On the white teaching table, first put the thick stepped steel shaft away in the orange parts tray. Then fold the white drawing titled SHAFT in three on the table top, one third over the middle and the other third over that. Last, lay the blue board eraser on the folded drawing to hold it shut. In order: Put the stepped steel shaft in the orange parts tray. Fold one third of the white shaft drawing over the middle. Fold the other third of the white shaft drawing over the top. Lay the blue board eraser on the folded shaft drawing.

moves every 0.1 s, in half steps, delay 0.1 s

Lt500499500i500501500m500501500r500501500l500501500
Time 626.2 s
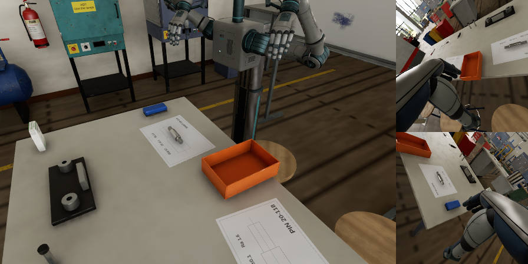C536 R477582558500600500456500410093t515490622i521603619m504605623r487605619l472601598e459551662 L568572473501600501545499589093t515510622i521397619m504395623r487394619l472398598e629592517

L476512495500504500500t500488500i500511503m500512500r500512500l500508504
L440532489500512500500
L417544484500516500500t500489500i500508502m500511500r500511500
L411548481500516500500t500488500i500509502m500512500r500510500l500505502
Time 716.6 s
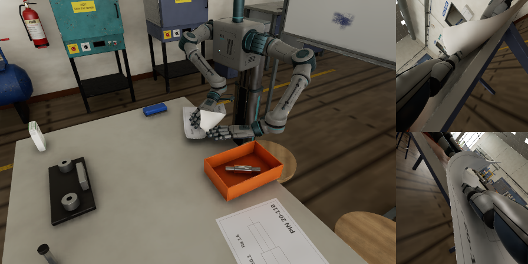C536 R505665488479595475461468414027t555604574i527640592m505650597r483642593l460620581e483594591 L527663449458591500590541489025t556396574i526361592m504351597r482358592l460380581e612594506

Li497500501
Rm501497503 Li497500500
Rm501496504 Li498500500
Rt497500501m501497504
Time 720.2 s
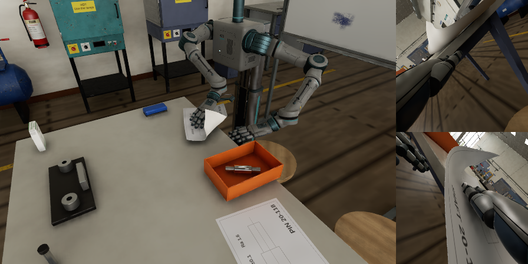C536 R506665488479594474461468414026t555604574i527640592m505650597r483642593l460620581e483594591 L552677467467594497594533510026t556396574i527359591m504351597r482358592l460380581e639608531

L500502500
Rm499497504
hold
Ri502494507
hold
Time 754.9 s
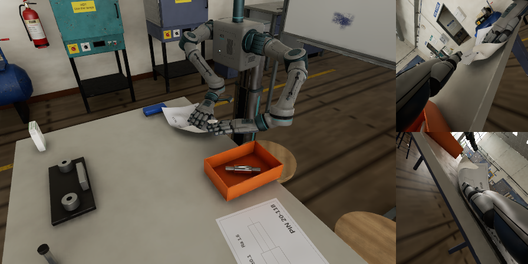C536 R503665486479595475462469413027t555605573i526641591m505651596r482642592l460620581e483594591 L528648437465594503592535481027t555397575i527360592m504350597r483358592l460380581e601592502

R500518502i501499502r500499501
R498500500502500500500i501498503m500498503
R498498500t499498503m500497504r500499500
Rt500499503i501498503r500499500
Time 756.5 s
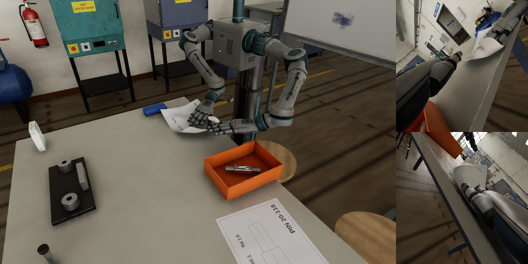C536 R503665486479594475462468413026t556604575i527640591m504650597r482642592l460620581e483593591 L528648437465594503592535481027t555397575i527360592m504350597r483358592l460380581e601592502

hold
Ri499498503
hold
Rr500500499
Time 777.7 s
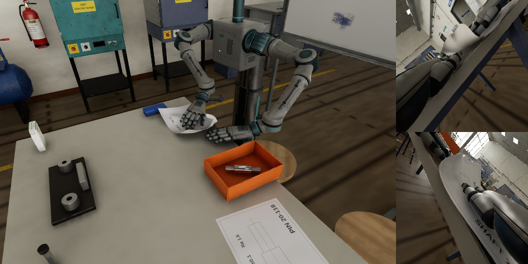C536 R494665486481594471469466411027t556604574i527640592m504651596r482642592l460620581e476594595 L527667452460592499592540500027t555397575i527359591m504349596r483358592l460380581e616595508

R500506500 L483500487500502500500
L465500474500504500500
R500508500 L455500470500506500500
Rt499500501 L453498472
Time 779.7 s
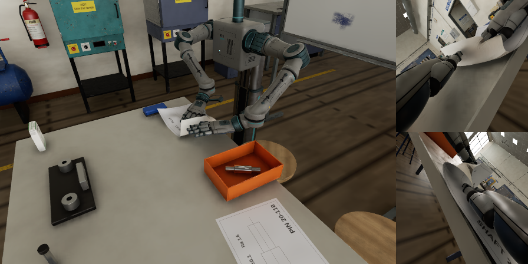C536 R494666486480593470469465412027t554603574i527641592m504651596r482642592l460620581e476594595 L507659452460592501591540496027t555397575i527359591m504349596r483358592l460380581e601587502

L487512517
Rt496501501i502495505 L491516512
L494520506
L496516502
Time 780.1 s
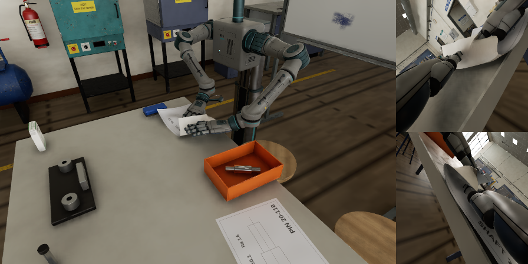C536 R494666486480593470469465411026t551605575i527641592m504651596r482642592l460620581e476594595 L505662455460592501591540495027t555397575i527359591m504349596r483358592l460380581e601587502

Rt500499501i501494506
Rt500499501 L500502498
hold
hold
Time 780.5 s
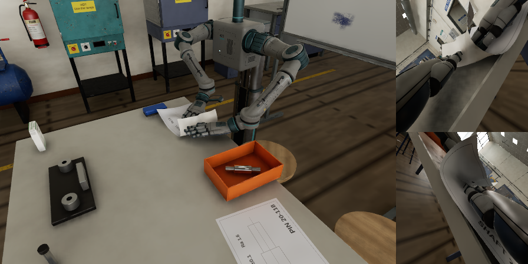C536 R494666486480593470469465411026t550605574i527640591m504651596r482642592l460620581e476594595 L505664456460592501591540495027t555397575i527359591m504349596r483358592l460380581e600588502

Ri501494507
L500500500
L504494506
L507488512
L507486518
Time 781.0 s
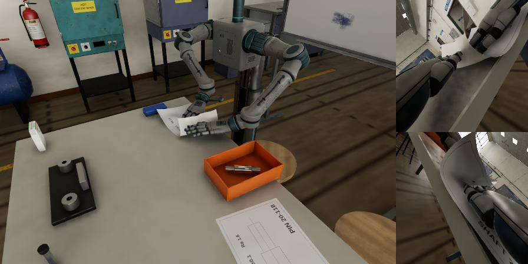C536 R494666486480593470469465412026t550605575i527640592m504651596r482642592l460620581e476594595 L505663457460592501591540495027t555397575i527359591m504349596r483358592l460380581e601588502

Rt501500500 L505484520
L505486522
L503486522
Rt499500500i500494507 L505486522
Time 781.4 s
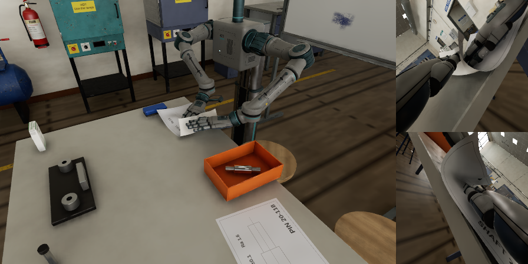C536 R494666486480593470469465412026t551605574i527640592m504651596r482642592l460620581e476594595 L507659462460592501591540496027t555397575i527359591m504349596r483358592l460380581e607588504

L505488520
Ri500493508 L501494510
Rt501500500
Rt503500500
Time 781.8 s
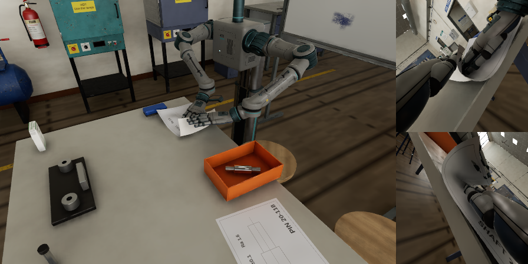C536 R494666486480593470469465412026t550605574i527641592m504651596r482642592l460620581e476594595 L507657465460592501591540496027t555397575i527359591m504349596r483358592l460380581e612589506

Rt503500500
Rt505499500
Rt505498500
Rt505498500
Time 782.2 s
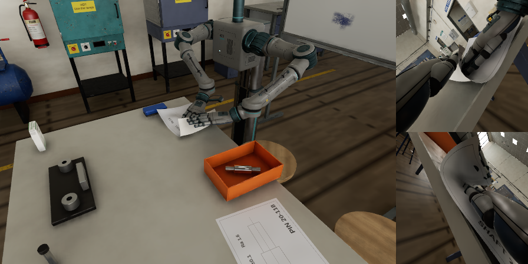C536 R494666486480593470469465412026t553605574i527640592m504651596r482642592l460620581e476594595 L507657465460592501591540495027t555397575i527359591m504349596r483358592l460380581e612589506

hold
Ri500493508
Rt503498501
R500508502
R500502502
R498496506508500498500
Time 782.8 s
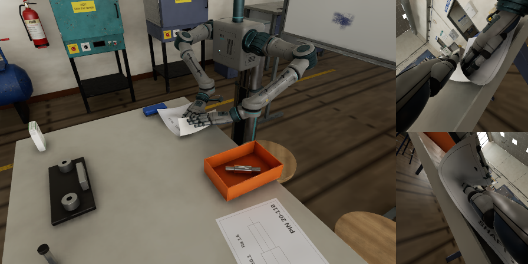C536 R494665486480593470469465412027t556604574i527640592m504651596r482642592l460620581e476594595 L507657465460592501591540495027t555397575i527359591m504349596r483358592l460380581e612589506

R491492518
R485492527t499501500
R482494535i499496504
R480496541t498501500i499498502
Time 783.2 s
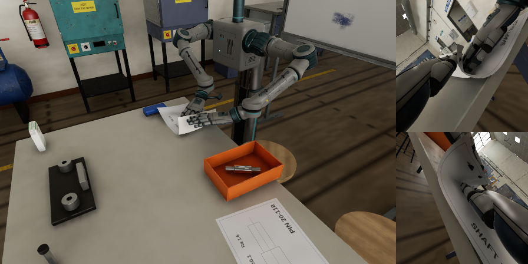C536 R492664490481594472469467411026t558603575i527637597m504651596r482642592l460620581e473591597 L507657465460592501591540495027t555397575i527359591m504349596r483358592l460380581e612589506

R478496547i499499500 L500500500
R477498551i500501498e464484536 L500500502
R475498553i500504496e464488538 L498506506
R475498553i500504495e468484538 L494512510
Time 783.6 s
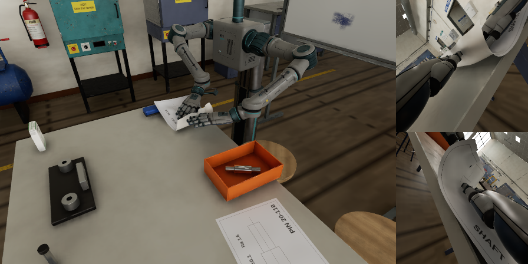C536 R487663500481594473469468411024t556604575i526635598m504651596r482642592l460620581e466586604 L507657465460592501591540495027t555397575i527359591m504349596r483358592l460380581e612589506

R475498553i500504496e468484542 L494516510
R478498549 L494514508
R486500531 L496508506
R496500510
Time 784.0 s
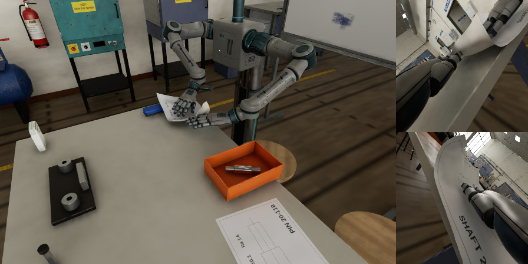C536 R482662511481594473469468411027t556604575i527640592m504651596r482642592l460620581e459583613 L506660467460592501592540495027t555397575i527359591m504349596r483358592l460380581e611589506

Ri500500499
Ri500499500
hold
hold
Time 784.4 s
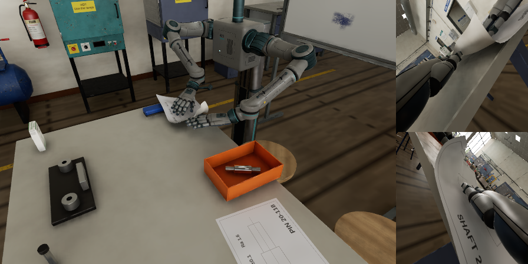C536 R481662512481594473469468410027t556604575i527640592m504651596r482642592l460620581e458583614 L506660467460592501591540495027t555397575i527359591m504349596r483358592l460380581e611589505

hold
Ri500501500 L500498500
hold
hold
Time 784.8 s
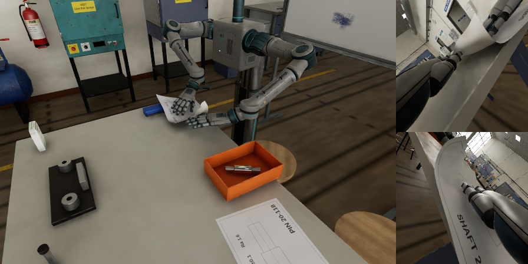C536 R481662512481594473469468410027t556604575i527640592m504651596r482642592l460620581e458583614 L506660467460592501591540495027t555397575i527359591m504349596r483358592l460380581e611589506

hold
R502502500500502500500i500500499
R506504498500508500500
R508504496498512500500i501500500
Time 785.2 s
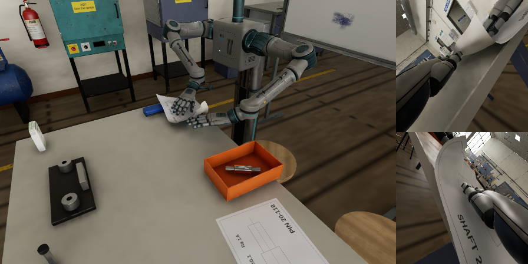C536 R482662512480594474468468411027t556604575i527640592m504651596r482642592l460620581e459583614 L506660467460592501592540495027t555397575i527359591m504349596r483358592l460380581e611589506

R508504494498512502500i500500501
R508504496498512502500
R508504496498512500500
R506506496500510500500i500500499
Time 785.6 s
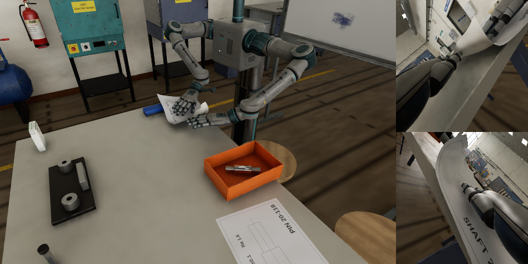C536 R483663512477594474460467415027t556604575i527640592m504651596r482642592l460620581e461583610 L506660467460592501592540495027t555397575i527359591m504349596r483358592l460380581e611589506

R504508498500506500500i500501499
R502508500
R500508500500502500500
R500510500
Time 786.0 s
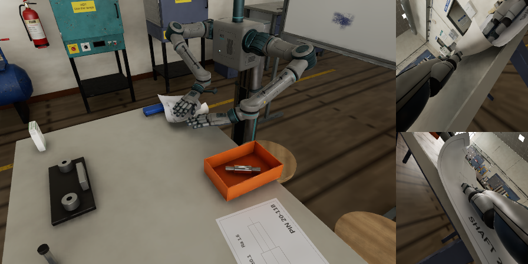C536 R484665511477594475456467417027t556604575i527641592m504651596r482642592l460620581e463584608 L506660467460592501591540495027t555397575i527359591m504349596r483358592l460380581e611589506

R500512500
R500510500
R500500500
hold
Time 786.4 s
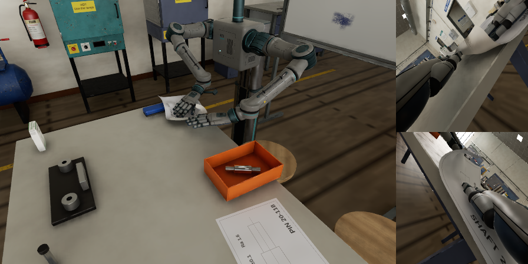C536 R484666511476594474456466417027t556604573i526642591m504651596r482642592l460620581e464585607 L506660467460592501591540495027t555397575i527359591m504349596r483358592l460380581e611589506

hold
hold
hold
hold
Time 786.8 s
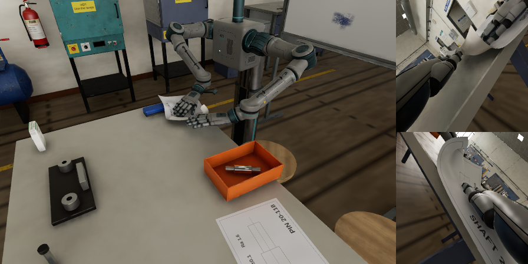C536 R484665511476594475456466417027t556604574i526641591m504651596r482642592l460620581e464585607 L506660467460592501591540495027t555397575i527359591m504349596r483358592l460380581e611589506

hold
hold
hold
Rt499499501
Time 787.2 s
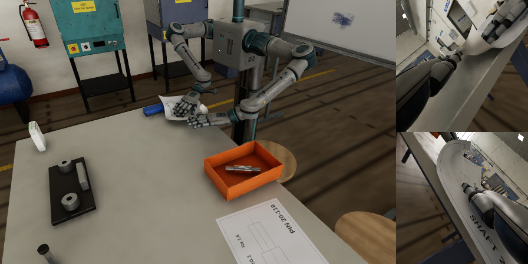C536 R484665511477594475456466417027t556604574i526641591m504651596r482642592l460620581e464585607 L506660467460592501591540495027t555397575i527359591m504349596r483358592l460380581e611589506

Ri501499500
hold
Rt500500502i501498502
Ri500498502
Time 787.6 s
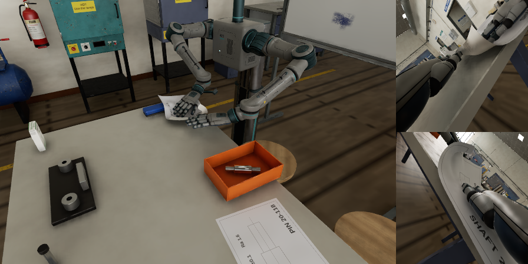C536 R484665511477594475456467417027t555604574i527641591m504651596r482642592l460620581e464585607 L506660467460592501591540495027t555397575i527359591m504349596r483358592l460380581e611589506

hold
Ri500498502
Ri500498502
Ri500498503
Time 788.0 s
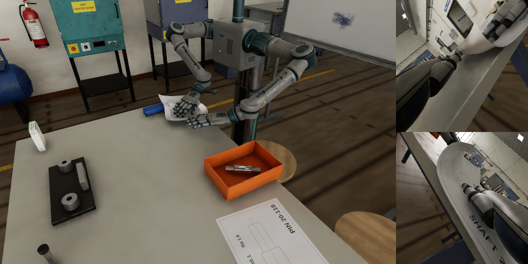C536 R484665511476594475456466417027t555604574i527640592m504651596r482642592l460620581e464585607 L506660467460592501591540495027t555397575i527359591m504349596r483358592l460380581e611589506

hold
Ri500498503
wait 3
Rt501500500
Ri500499502 L500500498
R503504488502496500500 L505508482
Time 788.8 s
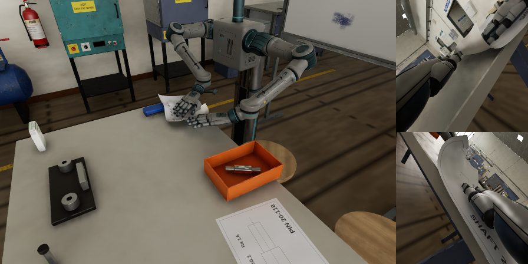C536 R484665511476594474456466417027t555604575i527640592m504651596r482642592l460620581e464585607 L506660467460592501591540495027t555397575i527359591m504349596r483358592l460380581e611589506

R507506476502494500500 L510518462
R510506468502492500500t502499500 L514528457
R510506464502492500500t502499501i500499501 L514530459
R510504466502492500500i501499501 L512522467
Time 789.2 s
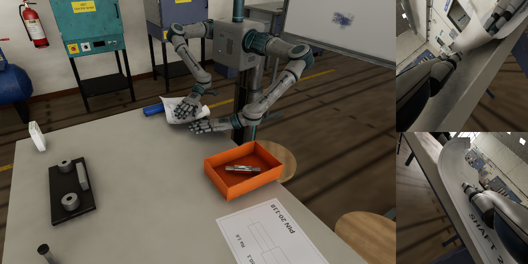C536 R486666506477594473460466415027t555604574i526641592m504651596r482642592l460620581e465586605 L508664460460592501591540495027t555397575i527359591m504349596r483358592l460380581e607588504

R510504466502490500500 L508514470
R508506466502490500500t502498501 L507508474
R510506466502492500500t501499501 L507502476
R510504466502492498500 L507502476
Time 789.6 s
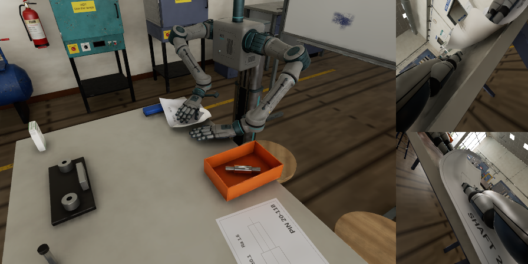C536 R488666499479594472465466413027t556604574i526641592m504651596r482642592l460620581e468588602 L510666454460592501591540495027t555397575i527359591m504349596r483358592l460380581e602589502

R510504466502492500500i501498501 L505500474
R510504466502492500500t501499502i501498501e513518489 L505502474
R510504466502490500500i501497503 L507502472
R510504466502490500500i501497503 L508502470
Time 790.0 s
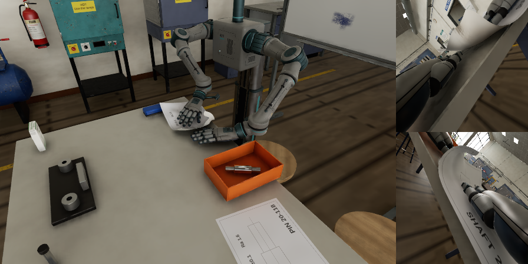C536 R490665492481594471470466411027t557604574i527640591m504651596r482642592l461620581e471591599 L512666449460592501591540495027t555397575i527359591m504349596r483358592l460380581e599590501

R510506468502492500500t502498502i501497504 L508502468
R507506476t500499502i501497503 L505502478
hold
R500506498502498502500t499499502i501497503
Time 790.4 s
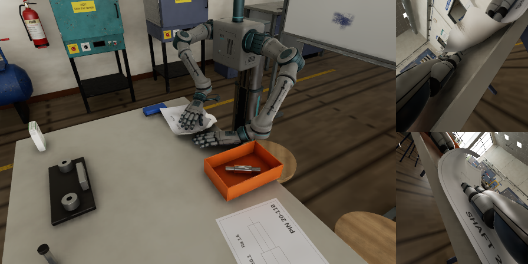C536 R492665486482594470474466410027t557604574i527640592m504651596r482642592l461620581e474594597 L513666444460592501591540495027t555397575i527359591m504349596r483358592l460380581e595591500

Ri501497504
Rt499499502
Rt498499502
L500502498
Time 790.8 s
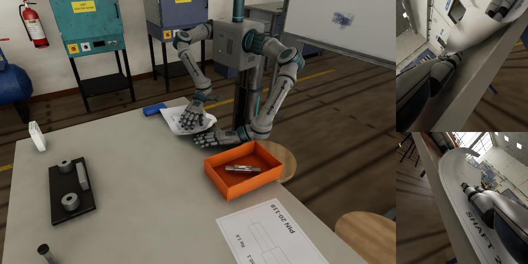C536 R492665486482593469475465410027t556604574i527640592m504651596r482642592l461620581e474594597 L513666444460592501591540495027t555397575i527359591m504349596r483358592l460380581e595591500

hold
L500502498
Rt498500502
hold
hold
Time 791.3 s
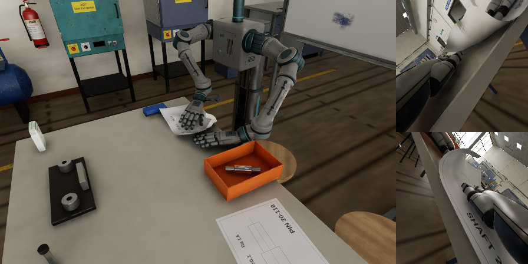C536 R492665486482593469475465410027t556603574i527640592m504651596r482642592l461620581e474594597 L513667444460592501591540495027t555397575i527359591m504349596r483358592l460380581e595591500

hold
L498500500
Ri502498503 L490490503
L484480507
R500508500 L479476511500502500500
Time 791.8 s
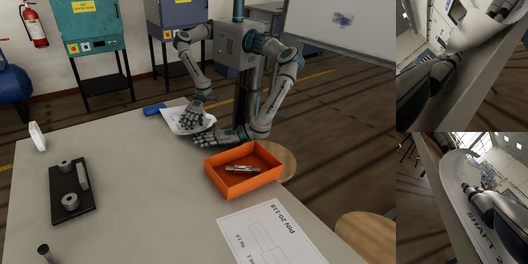C536 R492665486482593469475465410027t556604575i527640592m504651596r482642592l461620581e474594597 L512665444460592501591540495027t555397575i527359591m504349596r483358592l460380581e595590500

L481478513500504500500
L481482513500506500500
L483488515500506500500
Rt498500501i501498503 L483492519500506500500
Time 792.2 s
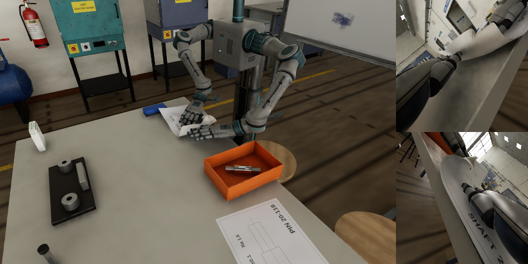C536 R492665486482593469475465410027t556604574i527641592m504651596r482642592l461620581e474594597 L508660447460592502591540492027t555397575i527359591m504349596r483358592l460380581e596588501

L485496519502506500500t500499499
Ri501497503 L485500519
L487504519
Ri501497503 L489510519
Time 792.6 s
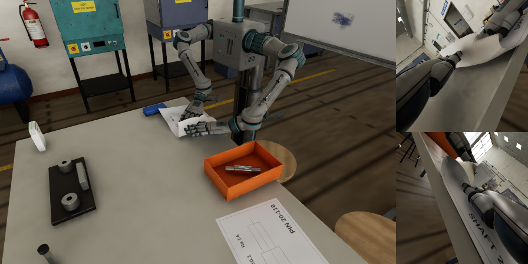C536 R492666486482593469475465410027t555604574i527641592m504651596r482642592l461620581e474594597 L505660452460592504591540489027t556396574i527359591m504349596r483358592l460380581e595587501

L489514515
Ri501497504 L494518510
L496518504
L498514502
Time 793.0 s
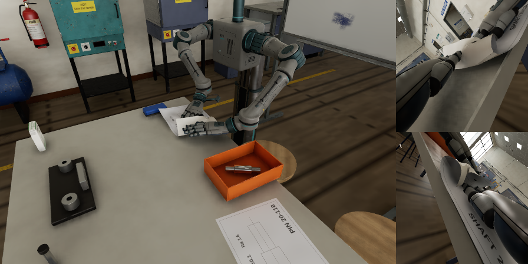C536 R492666486482593469475465410027t555604574i527641591m504651596r482642592l461620581e474594597 L503663455460592504591540489026t556396574i527359591m504349596r483358592l460380581e596587501

Rt499499502i501496504
hold
hold
Rt499499502
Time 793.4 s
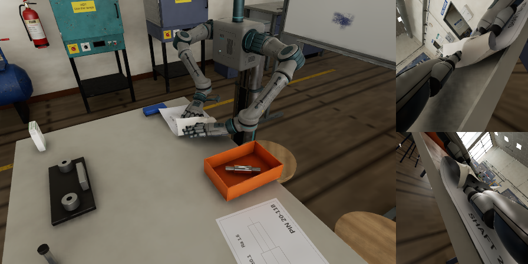C536 R492665486482593469475465410027t555604574i527640592m504651596r482642592l461620581e474594597 L503664455460592504591540489026t556396574i527359591m504349596r483358592l460380581e595588500

Ri500496504
Rt498499502 L502496496
Rt497499502 L507484488
Rt497500502i501496505 L513478481498500498500
Rt495500502i501496505 L519482473
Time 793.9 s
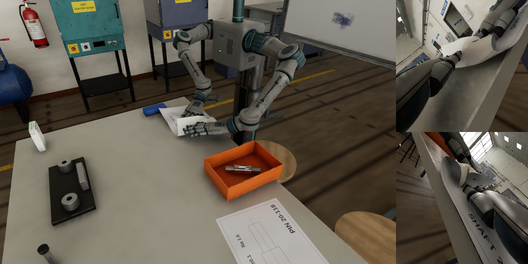C536 R492665486482593469475465410027t555604574i526640592m504651596r482642592l461620581e474594597 L504661454460592504591540489026t556396574i527359591m504349596r483358592l460380581e596587501

Rt494501502 L525496471500498500500
Rt496500502 L527510471500494500500
Rt496501501i501496505 L529522475500492500500
Rt497500501 L527532481500492500500t501501501
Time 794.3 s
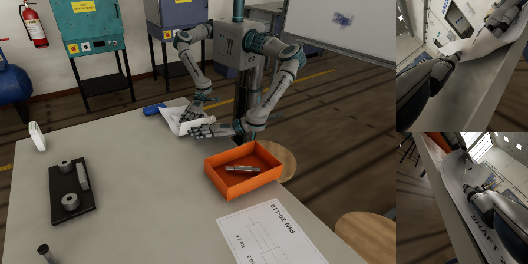C536 R492665486482593469475465410026t552604575i526640592m504651596r482642592l461620581e474594597 L509661448460592502591540492026t555396574i527359591m504349596r483358592l460380581e597587501

R500502500t498500501 L521532489500494500500t501501501
R500488500i501496505 L510520495500496500500
R502474500t502500500
R508470502502504500500t505500499
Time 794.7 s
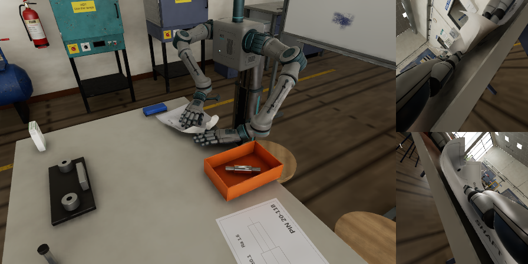C536 R492664486482594470475466409025t550604576i527638596m504651596r482642592l461620581e474593597 L513666446460592501592540495027t555396574i527359591m504349596r483358592l460380581e598590501

R518476507502508500500i500502498 L500500500
R530486509502510500500t504499499i499503496
R538496510502514500500
R540500510502514500500i500502497
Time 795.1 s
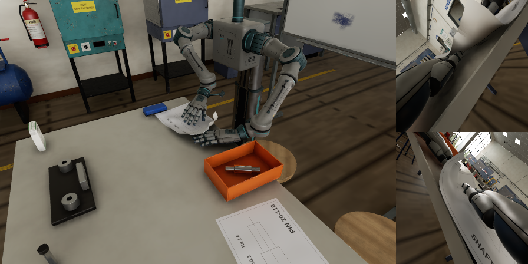C536 R497659488480594472469467411026t555604575i527639594m504651596r482642592l461620581e476588596 L513666446460592501592540495027t556396575i527359591m504349596r483358592l460380581e598590501

R534500510502512500500i500501499
R520500507
hold
Re498506500
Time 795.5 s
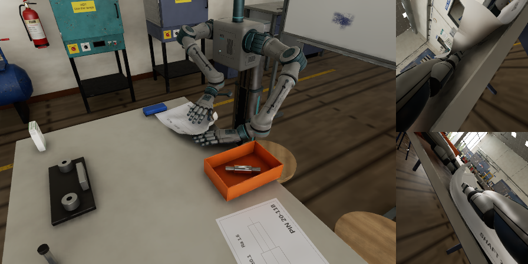C536 R503660490478594474463468413027t556604574i527640592m504651596r482642592l461620581e480586593 L513666446460592501592540495027t556396575i527359591m504349596r483358592l460380581e598590501

hold
hold
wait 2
L500498500
hold
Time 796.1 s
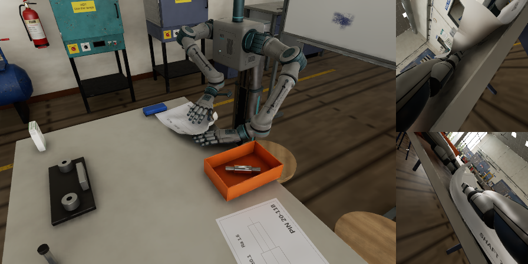C536 R502659490478594474463468413027t556603574i527640592m504651596r482642592l461620581e480587593 L513666446460592501592540495027t556396575i527359591m504349596r483358592l460380581e598590501

hold
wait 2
R498500504
R494500508
R494502508 L500500502
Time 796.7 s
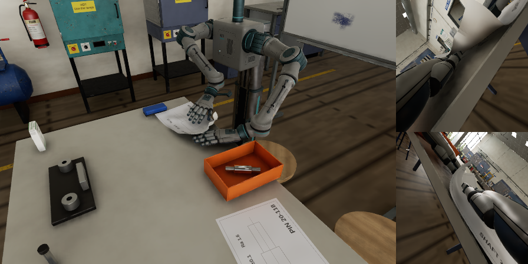C536 R502660490478594474463468413027t556603574i527640592m504651596r482642592l461620581e480587593 L513666446460592501592540495027t556396575i527359591m504349596r483358592l460380581e598590501

R494502508
R494502508
R494502508
R496504506
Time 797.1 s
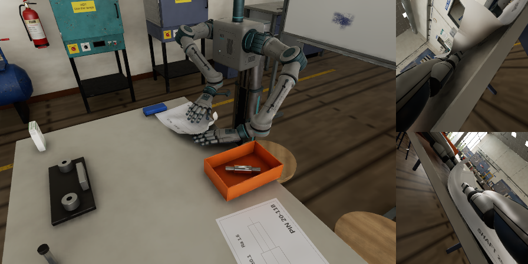C536 R501660492479594474463468413027t556603574i527640592m504651596r482642592l461620581e478586594 L513666446460592501592540495027t556396575i527359591m504349596r483358592l460380581e598590501

R498508504
R500510502
R500510500
R500510500
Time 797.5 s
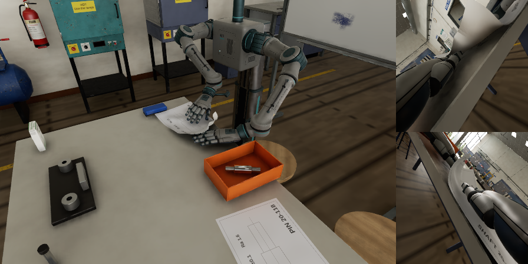C536 R500661493478594474463468413027t556603574i527640592m504651596r482642592l461620581e477587595 L513666446460592501592540495027t556396575i527359591m504349596r483358592l460380581e598590501

R500512500
R500512500
R500510500
R500510500
